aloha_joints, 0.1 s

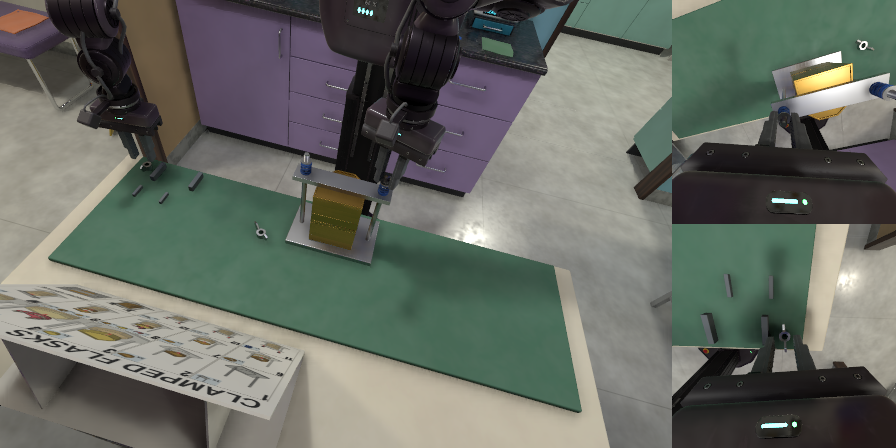R joints 110 85 -128 105 -71 -3 -78, 375 -447 916, 0 0 -100, 12 -99 0, 27. L joints 123 25 -117 114 -67 23 -23, 416 76 1063, 0 0 -100, -35 -94 0, 18. Torso joints 790. Base. Camera 873 47 1466, -63 -6 -77, -24 96 12
[2.154, 0.435, -2.038, 1.996, -1.168, 0.394, -0.407, 0.16, 1.919, 1.488, -2.242, 1.835, -1.247, -0.056, -1.367, 0.24, 0.790, 0.000, 0.000, 0.000]

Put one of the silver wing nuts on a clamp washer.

[2.149, 0.434, -2.042, 1.995, -1.166, 0.389, -0.407, 0.07, 1.907, 1.482, -2.246, 1.830, -1.229, -0.057, -1.368, 0.24, 0.789, 0.000, 0.000, 0.000]
